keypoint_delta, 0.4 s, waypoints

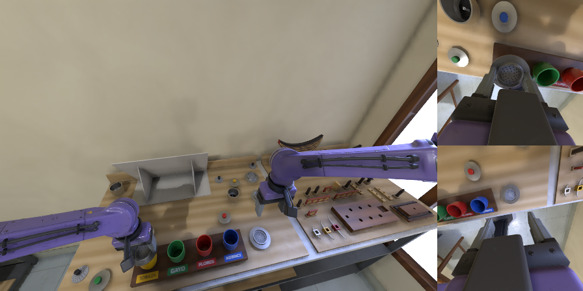R 175 474 292, 0 100 0, 98 0 18, 74. L -258 589 215, 0 100 0, 98 0 21, 59. Base. Camera 717, 0 58 81, 100 0 0

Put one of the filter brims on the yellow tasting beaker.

R500500501 L499506495488501495511500501 B500500500
